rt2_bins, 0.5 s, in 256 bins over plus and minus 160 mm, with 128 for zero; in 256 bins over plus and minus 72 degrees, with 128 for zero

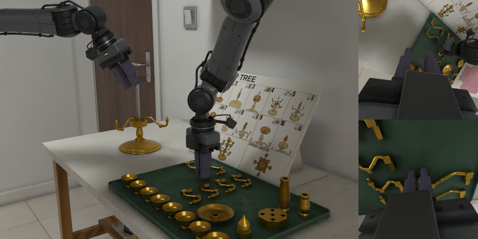R 323 -181 27, 0 0 -100, 24 97 -1, 11. L 278 51 263, 38 -32 -87, 9 -92 37, 29. Base. Camera -497 -855 450, 71 66 -25, 67 -74 -2

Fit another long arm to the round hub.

0 124 134 165 133 133 122 255 128 128 128 128 128 128 176 128 128 128
